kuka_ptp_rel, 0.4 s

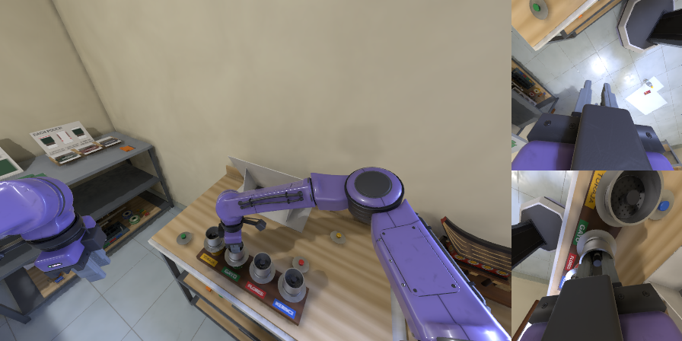R joints 107 13 62 90 -49 -80 7, 490 -8 140, 0 -1 -100, 99 -10 0, 21. L joints 153 72 43 125 -31 -114 1, 392 298 303, 0 0 -100, -99 -14 0, 21. Torso joints 761. Base. Camera 137 -15 713, 80 -14 -58, -18 -98 0

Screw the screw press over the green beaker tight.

R: PTP_REL {A1 -6.45, A2 2.55, A3 7.63, A4 -0.10, A5 -4.09, A6 -7.28, A7 -44.28}
L: PTP_REL {A1 0.02, A2 -0.06, A3 0.02, A4 -0.06, A5 0.09, A6 -0.03, A7 0.00}
